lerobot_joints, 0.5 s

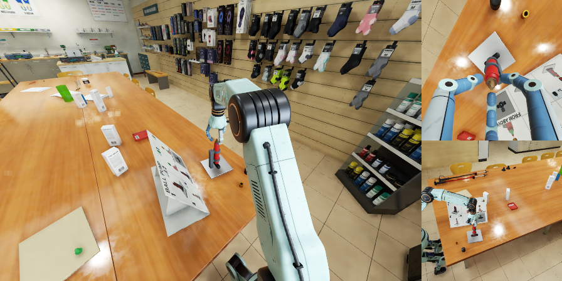R joints 30 25 71 6 74 -129, 483 -273 208, 0 0 -100, -13 99 0, 37, tips 0 -26 146, 23 13 146, -23 13 146. Torso joints 155. Base. Camera 48 152 650, 61 -53 -59, -66 -75 0
{"j1.pos": 30.4, "j2.pos": 24.8, "j3.pos": 71.2, "j4.pos": 5.7, "j5.pos": 74.2, "j6.pos": -128.8, "grip.pos": 26, "thumb_x.pos": 0.0, "thumb_y.pos": -26.5, "thumb_z.pos": 146.2, "index_x.pos": 22.8, "index_y.pos": 13.0, "index_z.pos": 146.4, "middle_x.pos": -23.2, "middle_y.pos": 12.9, "middle_z.pos": 146.2, "t1.pos": 155.0, "forward.pos": 0.0, "left.pos": 0.0, "turn_left.pos": 0.0}

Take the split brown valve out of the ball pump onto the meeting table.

{"j1.pos": 30.4, "j2.pos": 24.8, "j3.pos": 71.2, "j4.pos": 5.7, "j5.pos": 74.2, "j6.pos": -128.8, "grip.pos": 16, "thumb_x.pos": 0.0, "thumb_y.pos": -19.2, "thumb_z.pos": 146.2, "index_x.pos": 15.9, "index_y.pos": 9.5, "index_z.pos": 146.4, "middle_x.pos": -16.5, "middle_y.pos": 9.4, "middle_z.pos": 146.2, "t1.pos": 155.0, "forward.pos": 0.1, "left.pos": 0.0, "turn_left.pos": 0.0}
